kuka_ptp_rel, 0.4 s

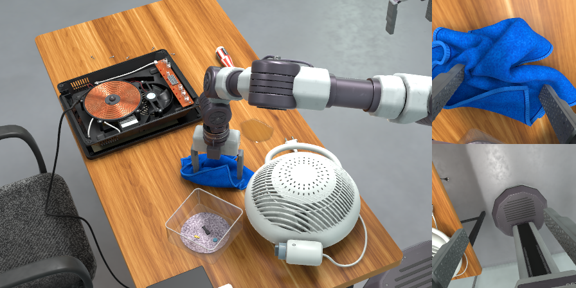R joints 132 -1 -88 98 -84 42 -167, 371 68 1063, 0 0 -100, 0 -100 0, 104. L joints -36 113 -3 90 -48 18 69, 367 597 769, 1 1 -100, -57 -82 -1, 103. Torso joints 606. Camera -767 1029 2171, 64 -24 -73, -40 -92 -4

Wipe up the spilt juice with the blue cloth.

R: PTP_REL {A1 0.00, A2 0.15, A3 0.09, A4 0.20, A5 0.01, A6 -0.01, A7 0.11}
L: PTP_REL {A1 1.86, A2 0.25, A3 -0.74, A4 0.45, A5 -0.99, A6 0.31, A7 -0.08}
L: GRIP(104.0)
